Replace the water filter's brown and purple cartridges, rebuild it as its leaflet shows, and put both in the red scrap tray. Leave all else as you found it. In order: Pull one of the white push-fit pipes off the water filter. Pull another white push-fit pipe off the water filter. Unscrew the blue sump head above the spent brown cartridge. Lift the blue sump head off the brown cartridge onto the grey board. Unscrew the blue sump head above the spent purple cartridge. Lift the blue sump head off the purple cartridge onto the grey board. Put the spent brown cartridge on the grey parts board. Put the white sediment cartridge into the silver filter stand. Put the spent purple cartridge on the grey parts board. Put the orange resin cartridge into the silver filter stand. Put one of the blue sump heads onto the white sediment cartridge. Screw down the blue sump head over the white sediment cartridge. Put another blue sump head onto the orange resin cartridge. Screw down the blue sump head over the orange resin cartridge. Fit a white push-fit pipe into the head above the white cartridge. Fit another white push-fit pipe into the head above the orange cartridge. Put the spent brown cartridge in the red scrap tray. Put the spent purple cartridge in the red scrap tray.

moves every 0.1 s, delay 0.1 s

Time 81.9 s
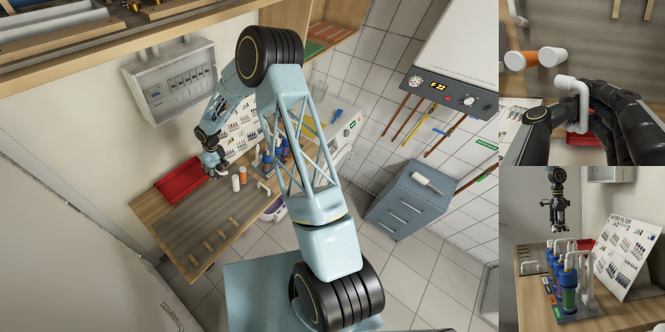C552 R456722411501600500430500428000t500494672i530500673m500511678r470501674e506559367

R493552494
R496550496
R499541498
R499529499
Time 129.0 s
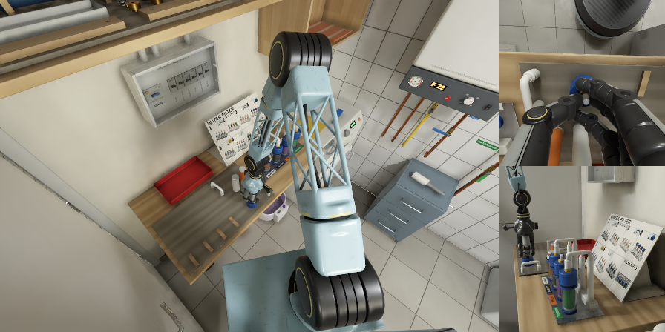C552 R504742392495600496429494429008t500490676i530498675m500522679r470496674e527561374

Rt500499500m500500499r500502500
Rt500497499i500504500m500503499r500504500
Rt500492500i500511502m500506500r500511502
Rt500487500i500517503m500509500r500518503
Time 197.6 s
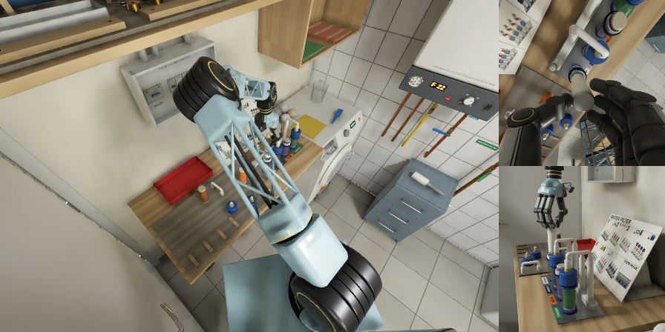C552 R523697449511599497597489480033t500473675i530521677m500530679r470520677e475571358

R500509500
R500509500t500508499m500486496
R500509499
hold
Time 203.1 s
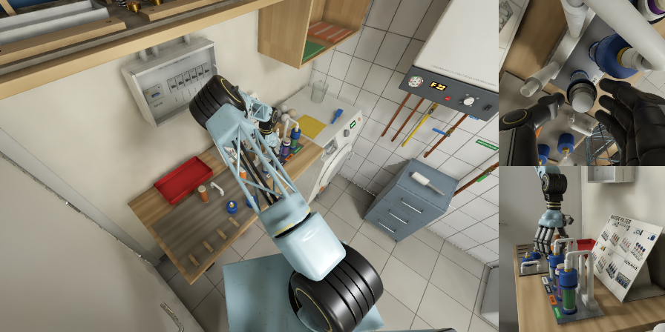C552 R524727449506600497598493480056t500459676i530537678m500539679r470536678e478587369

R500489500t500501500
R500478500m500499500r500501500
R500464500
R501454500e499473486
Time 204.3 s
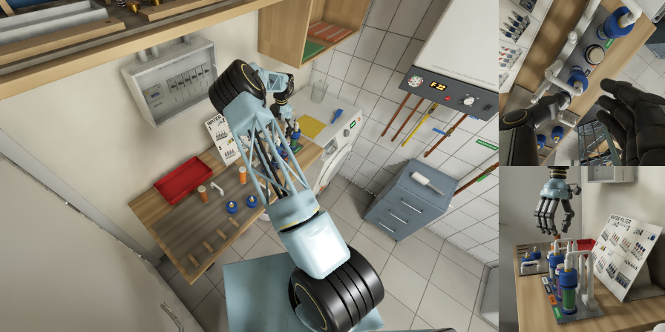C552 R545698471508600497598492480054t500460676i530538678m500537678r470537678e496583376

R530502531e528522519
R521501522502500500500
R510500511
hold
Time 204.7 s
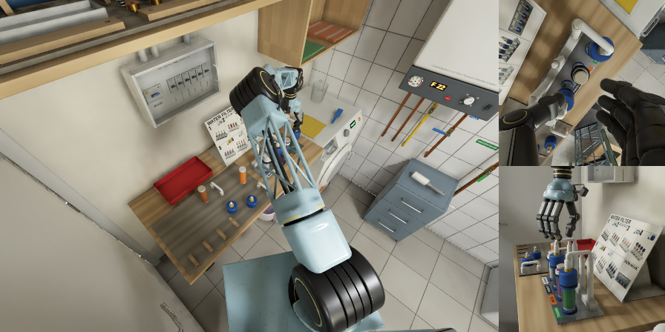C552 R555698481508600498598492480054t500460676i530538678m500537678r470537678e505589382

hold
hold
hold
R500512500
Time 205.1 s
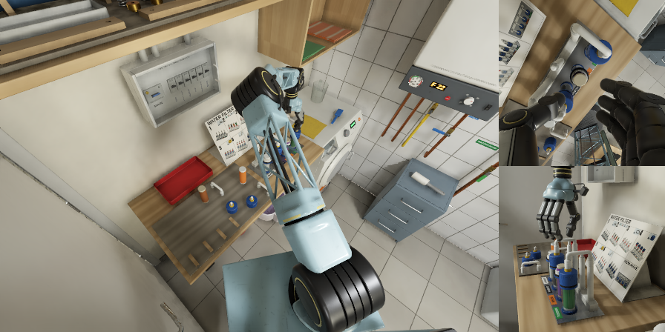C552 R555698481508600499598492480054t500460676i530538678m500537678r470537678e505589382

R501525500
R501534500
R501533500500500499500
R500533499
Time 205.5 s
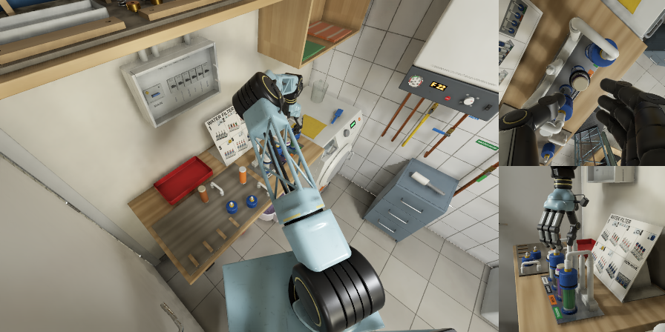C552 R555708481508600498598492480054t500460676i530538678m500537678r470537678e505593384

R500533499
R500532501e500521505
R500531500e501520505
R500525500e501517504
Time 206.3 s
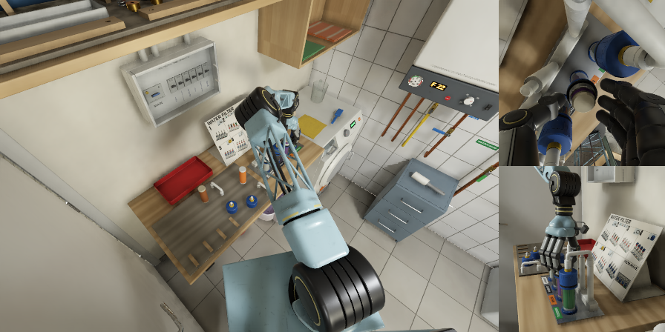C552 R555728481508600498598491480054t500460676i530538678m500537678r470537678e506607387

hold
hold
Rt500504500i500496500m500497500r500497500
Rt500507500i500493500m500493500r500493500
Rt500510500i500490500m500490500r500490500
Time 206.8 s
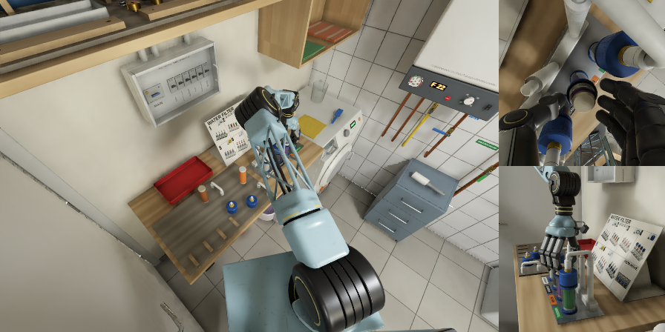C552 R555728481508600499598491480048t500463676i530534678m500535678r470535678e506607387

Rt500511500i500489500m500489500r500489500
Rt500503499i500499500m500499500r500499500
Rt500504498i500499499m500498499r500500499
hold
R500499500t500506499i500497500m500495499r500497500
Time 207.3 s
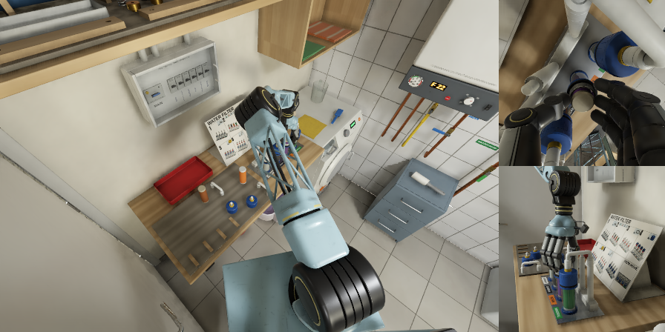C552 R555727481508600499598491480036t500470675i530527677m500530678r470528677e506607387

R500498500
R500497500t500504500i500498500m500495499r500498500
R500497500t500504499m500494499
R500495500t500505499i500498500r500499500
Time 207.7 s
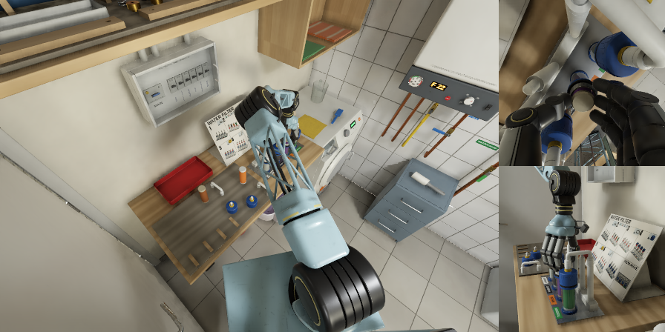C552 R555727481508600499598492480035t500472675i530525678m500529678r470525677e506606387

R500493499t500506499m500493499r500499500
R500488499t500507498i500498499r500498499
R500483499t500508498i500498499m500491498r500497500
R500476500t500508498i500497499m500490497r500497500
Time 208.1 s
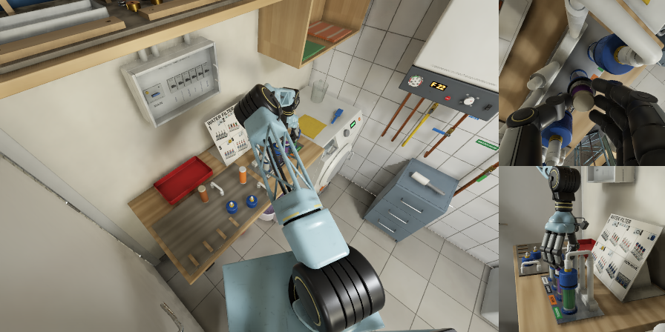C552 R555723481508600499598491480034t500473675i530523677m500530679r470524677e506604387

R500470501t500508498m500489497
R500466500t500509498i500498500m500488497r500498500
R500463500i500498500e498481495
R500463500e497482494
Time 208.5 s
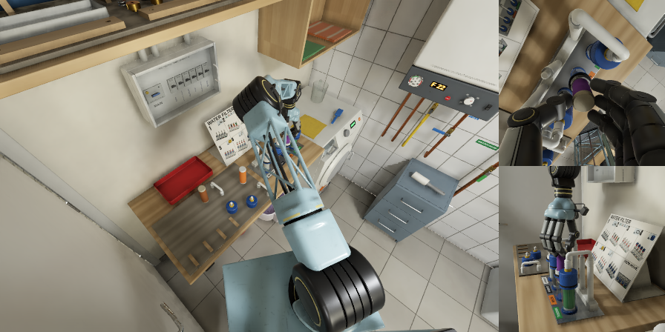C552 R554710481508600499598492480033t500474676i530520677m500530679r470521677e505595384

R501465500e499483495
R500469500t500508498m500489498e500484495
R501477500t500507498m500490498e501489497
R500488500t500506498i500501500e500496499
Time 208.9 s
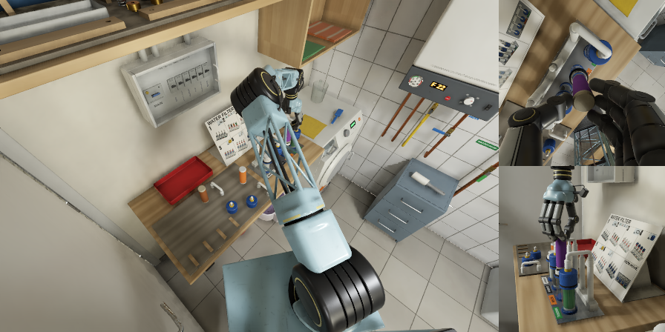C552 R555697481508600499598491480033t500474676i530520677m500531679r470521677e504589382

Rt500504499r500501500
Ri500502500m500490497
Rt500504499
R499497499t500504499m500490497r500501500
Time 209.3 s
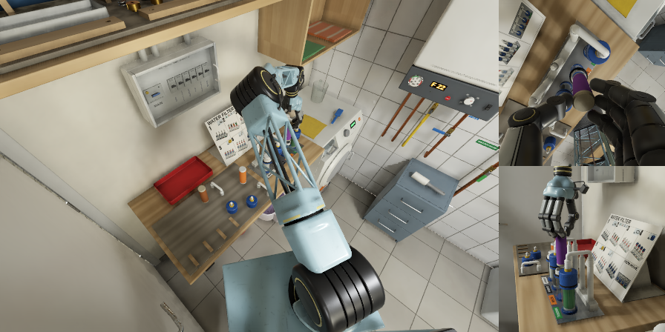C552 R555696481508600498598491480033t500474676i530521677m500530679r470521677e504589382

R497483497t500505498m500489497
R494466494t500506498i500499500
R490451490t500507498m500489497r500499500
R485449484t500508498i500498500m500488497
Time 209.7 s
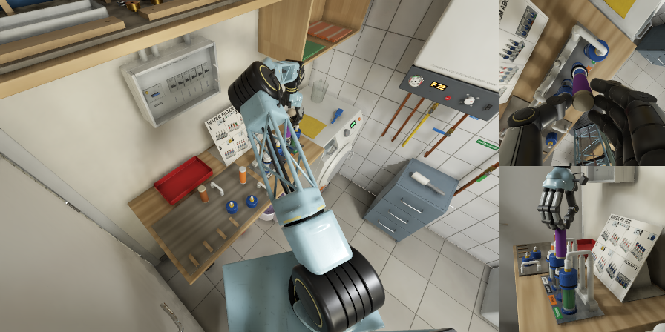C552 R552685479508600499598492480033t500473676i530521677m500530679r470522677e502581378

R477455477r500498500e478466475
R468466469e471468470
R461481462m500490498e466472467
R458493459t500507498i500501500r500501500e465476465
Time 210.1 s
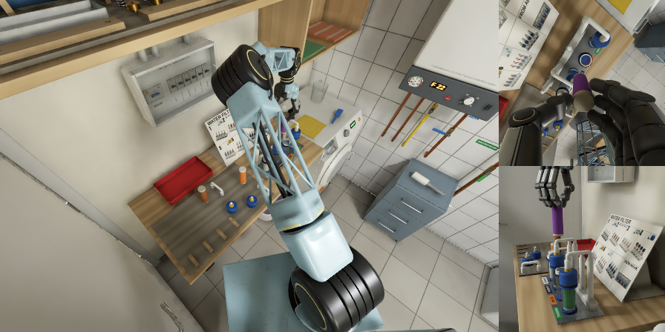C552 R543671469508600499598492480033t500473676i530520677m500530679r470520677e495570369

R458502458t500506499e465480466
R458506458t500504499m500490498
R458510458i500501501r500501500
R459514459t500504499m500491498r500501500
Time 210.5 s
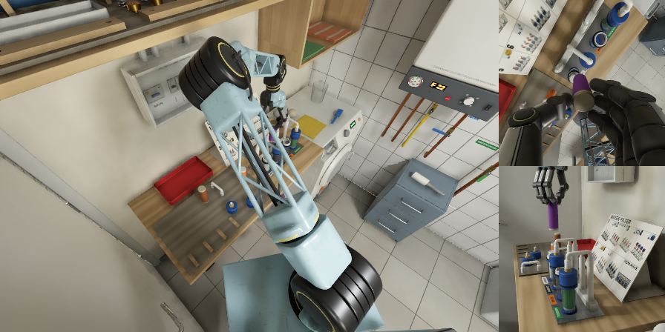C552 R526673453508600499598492480034t500473676i530520677m500530679r470521677e481561355

R459516460i500501500
R459517460t500504499i500501500r500501500e472495469
R460518460
R460518460
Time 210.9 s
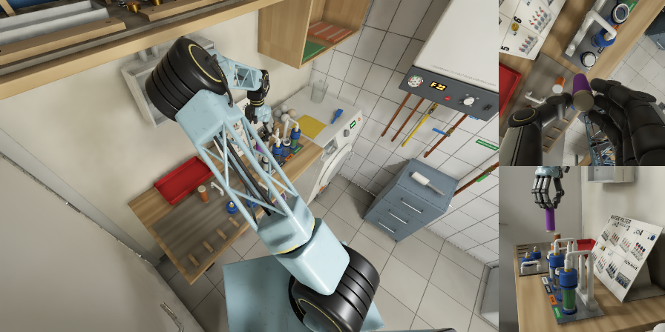C552 R507680434508600499598491480034t500473676i530522677m500530679r470522677e468556339

R460518460m500491497
R460517460
R460517460e477501468
R460518460t500505498m500490497e477503467
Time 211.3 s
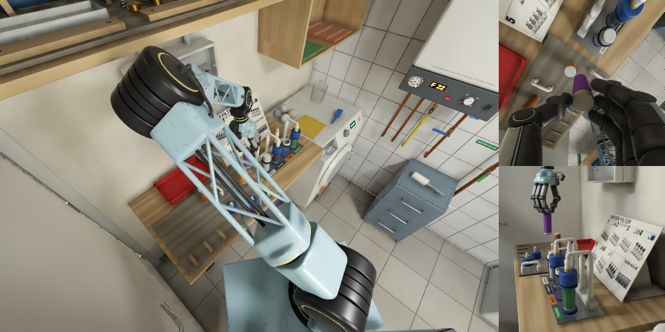C552 R493687420508600499598491479034t500472676i530522677m500529679r470523677e461554329

R460519460499500499500t500506498i500499500r500499500e479503468
R460519461t500507498e481502469
R460520461t500508498e481504470
R461521461m500489498r500499500
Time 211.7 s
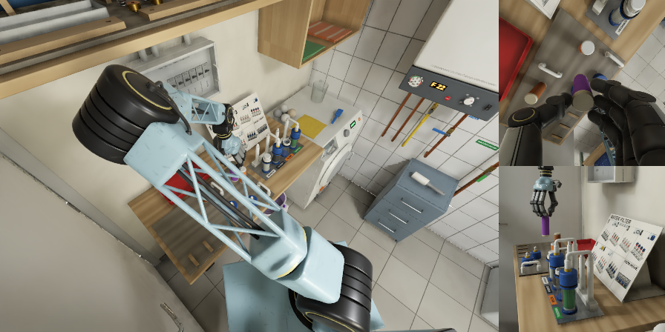C552 R474696402509600498597490479033t500472676i530521677m500529679r470522677e451556313

R461520461
R461521461t500507498m500491498
R463525463t500506498
R465531465500500500500t500505498r500501500e481517476
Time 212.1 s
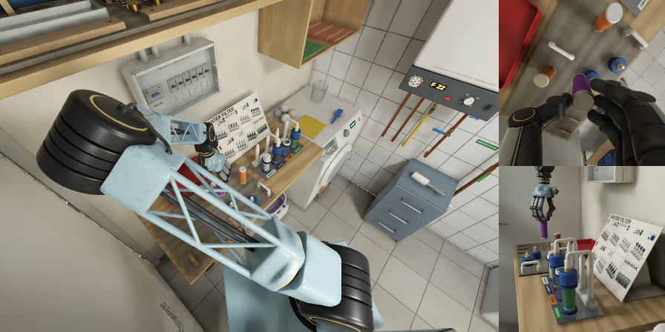C552 R458705387509600498597490480033t500473676i530521677m500530679r470521677e444558302

R470538470t500504499i500501500
R474542474m500492498
R484540484t500505499m500490497
R493534492t500506498
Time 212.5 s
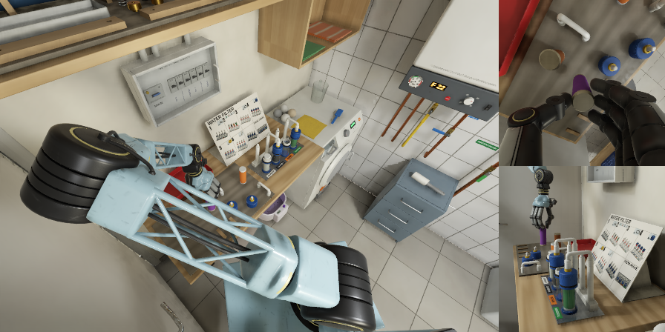C552 R449719377510599498597490480034t500472676i530522677m500529679r470522677e438566297

R498524498i500499500
R500516500t500507498
R500507501m500490497r500499500
R501502500
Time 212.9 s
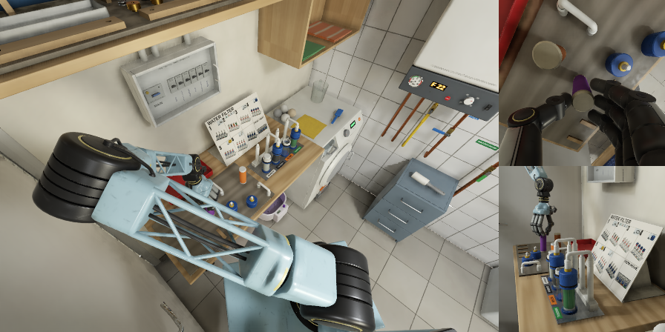C552 R447728376510600498597490479033t500472676i530521677m500529679r470522677e435572300

hold
hold
hold
R500500500t500503499m500495499
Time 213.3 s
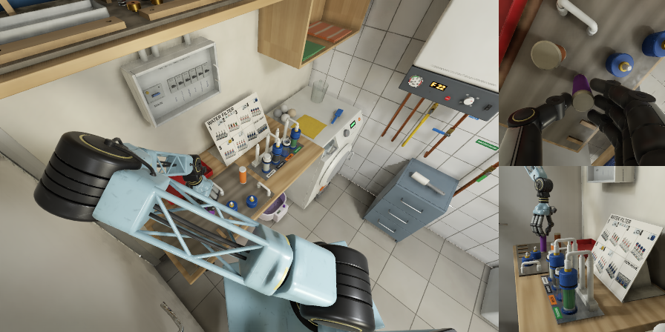C552 R447729376509600498597490479033t500472676i530521677m500529679r470521677e436572301

Rt500501500m500499500
Rt500499500i500501500m500501500r500501500
Rt500499500
Rt500499500i500502500m500501500r500502500
Rt500498500i500502500r500502500
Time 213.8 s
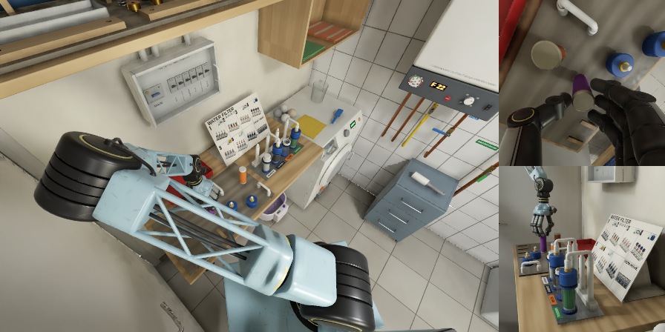C552 R447729376509600498597490479037t500471676i530522677m500531679r470523677e435572301

Rt500495499i500506500m500504499r500506500
Rt500492499i500511500m500507499r500510500
Rt500490499i500513500m500509499r500513500
Rt500492500i500511501r500511501
Rm500503500
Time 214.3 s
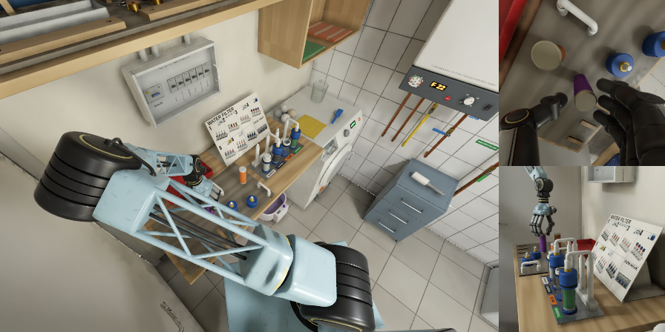C552 R447729376509600498597490479055t500461676i530535678m500540678r470535678e435572300

Rt500498500m500500499
R501494500m500498500
R501483500e502492491
R506475507
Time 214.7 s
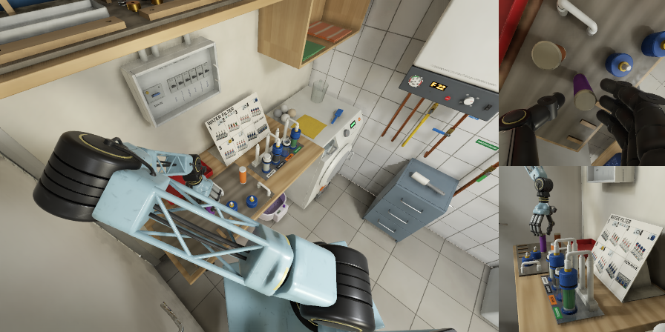C552 R448726375509600498597490479056t500459676i530538678m500539678r470538678e436571299

R516473519
R528480534
R537489545
R541496549
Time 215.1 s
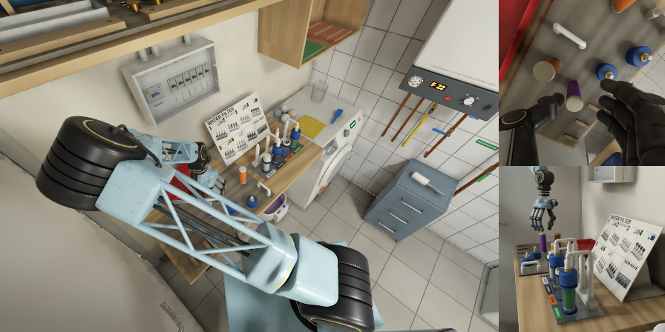C552 R455718385509600498597490480056t500459676i530538678m500539678r470538678e439567303

R543498551e515507546
R543498551500500501500e517508546
R543498551e519509545
R542498550e520509543
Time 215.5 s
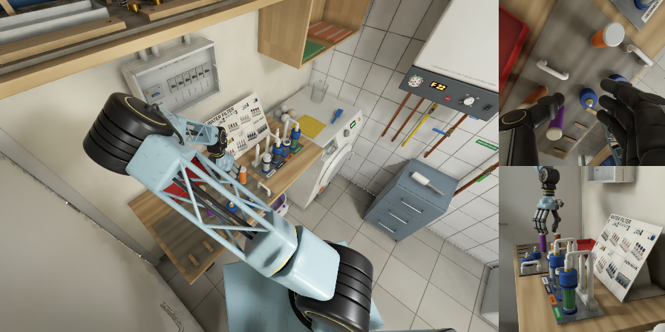C552 R472717405509600498598491480056t500459676i530538678m500539678r470538678e446569321

R540498547e520510540
R534498540e518509534
R525499529e514507524
R515499517e509503514
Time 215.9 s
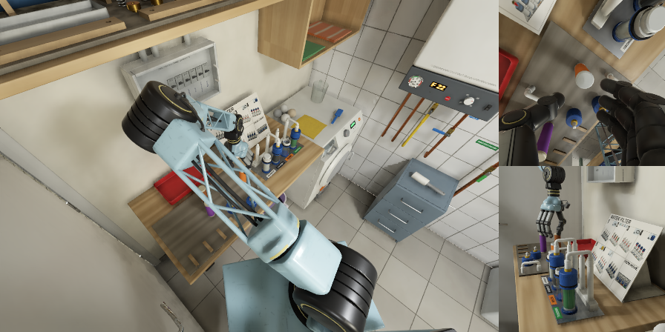C552 R488717424509600497597491480056t500459676i530538678m500539678r470538678e455574340

R506499507e504501505
Re501500501
hold
hold
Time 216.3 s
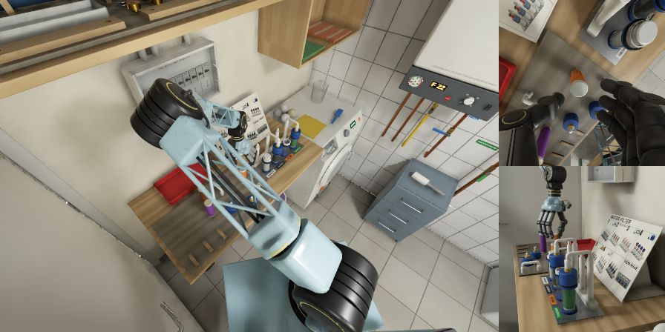C552 R490716426509600498598491480056t500459676i530538678m500539678r470538678e456574342

R498510501
R496520501
R496526501
R498523500e497516507
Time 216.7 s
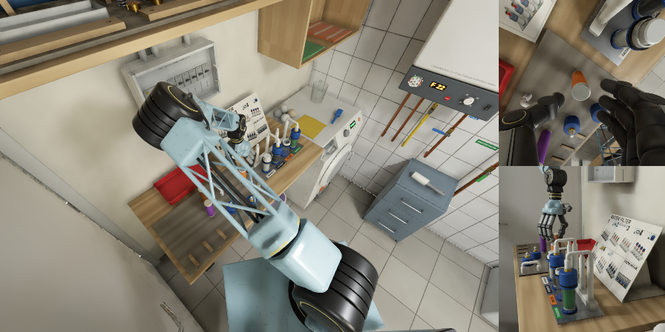C552 R489723426509600498597491480056t500459676i530538678m500539678r470538678e455579343

R500518500501500501500e498513506
R500514499e499509504
R500508500e501504503
hold
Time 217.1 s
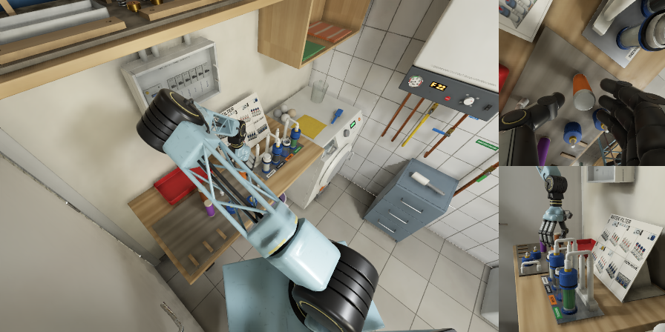C552 R488729426508600498598492480056t500459676i530538678m500539678r470538678e455583345

hold
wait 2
Rt500503500i500496500m500496500r500496500
Rt500507500i500493500m500493500r500493500
Rt500510500i500490500m500490500r500490500
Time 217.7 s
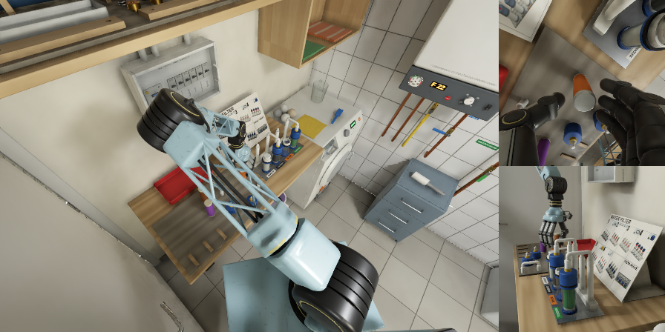C552 R488729426508600499598492479053t500460676i530536678m500537678r470536678e455582345

Rt500512500i500489500m500489500r500489500
Rt500506500i500494500m500495500r500495500
Rt500505500i500495500m500499500r500495500
Rt500502499i500499499m500497499r500499499
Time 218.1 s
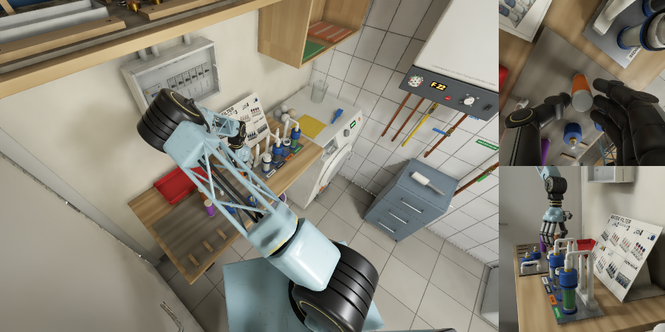C552 R488729426508600499598492479036t500470676i530525678m500530679r470525678e455582345

Rt500506498i500498499m500494498r500497499
Rt500509497i500497499m500492498r500497499
Ri500497499r500497499
R501499500t500509497i500496499m500491498r500497499
R501498499m500490498
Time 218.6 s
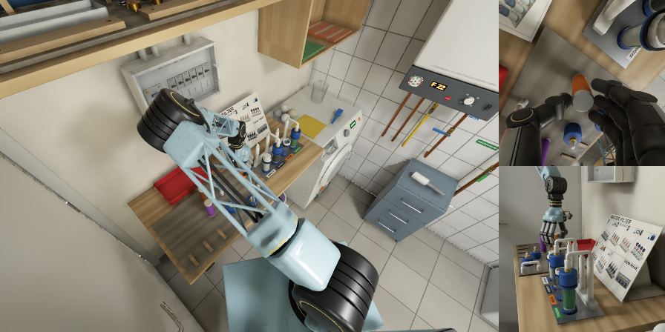C552 R488729426508600499598492479034t500472675i530522677m500530678r470523677e455582345

R501496499t500508498m500489497r500498500
R501493500
R500489500
R500485500
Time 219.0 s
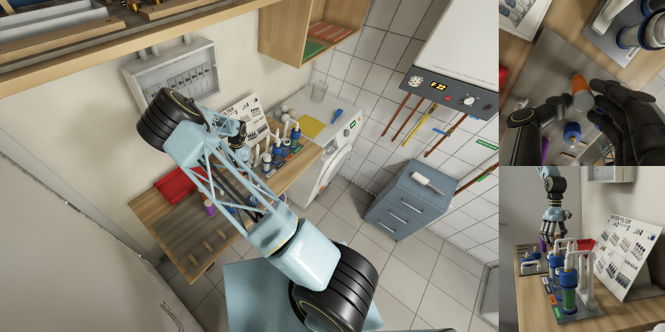C552 R489727426508600499598492479034t500473675i530520677m500530679r470520677e455580345

R500485500
hold
hold
hold
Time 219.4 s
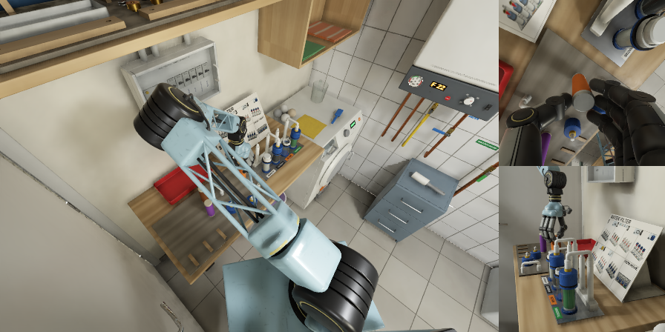C552 R489723426508600499598492479034t500473675i530520677m500530679r470520677e455578344

hold
R507484505
R514469512
R523457519
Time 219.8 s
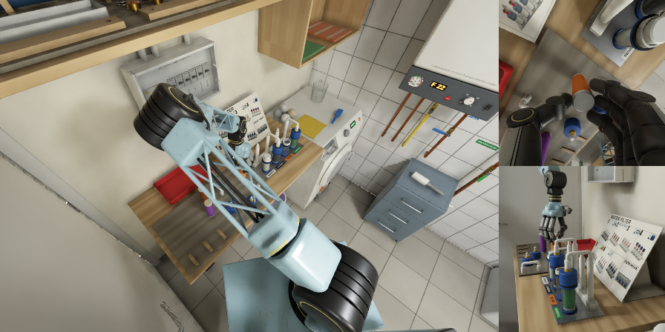C552 R491719428508600499598492480034t500473675i530520677m500530679r470520677e458575343

R528455522i500499500m500487497r500499500e515483505
R530453525
R530453525499500499500
R531453525
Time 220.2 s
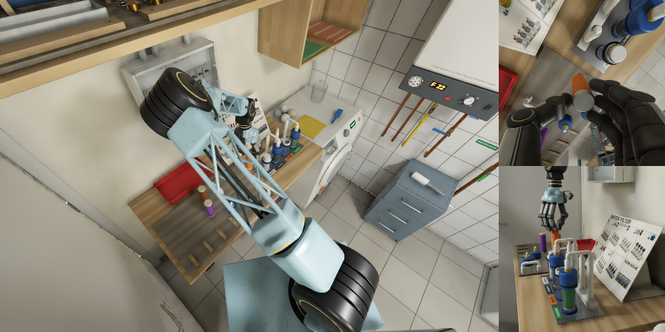C552 R501701437508600499598492480033t500473675i530519677m500530679r470519677e465568346

R532454526
R532457527
R534459529e521494514
R537463530
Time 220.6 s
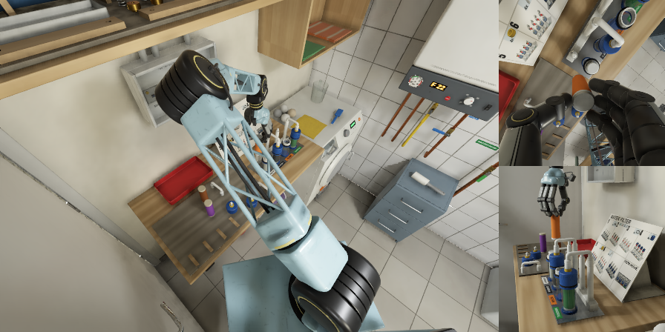C552 R512685446508600498598491480033t500473675i530519677m500530679r470519677e471563349

R539468533
R543479536
R546490538500500499500
R547499538e532522534
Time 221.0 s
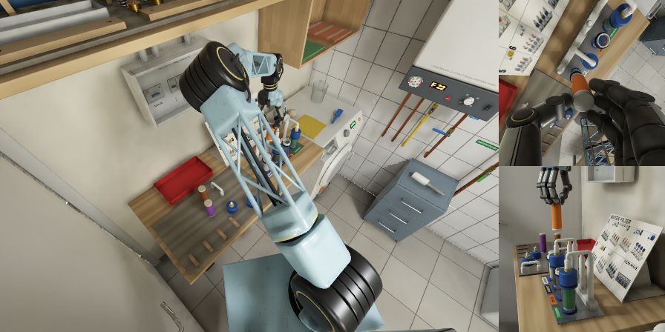C552 R530671461509600498597491480033t500473675i530519677m500530679r470519677e486566362

R545506538e533526534
R541519533
R535534528
R525546521
